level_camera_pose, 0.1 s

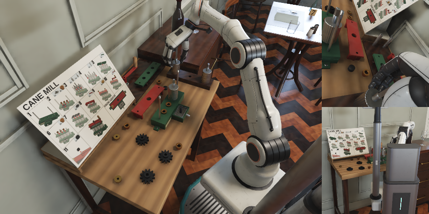R 87 695 1003, 0 100 0, -91 0 -41, 39, tips 22 37 176, 34 97 178, 9 96 177, -14 58 83, -30 58 75. Camera 792, 0 73 69, 100 0 0
R522674501500600500409500459039t500500500i500500500m500500500r500500500l500500500

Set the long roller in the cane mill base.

R522673501500600500409500460024t502528493i498486497m500487496r500501497l500501498
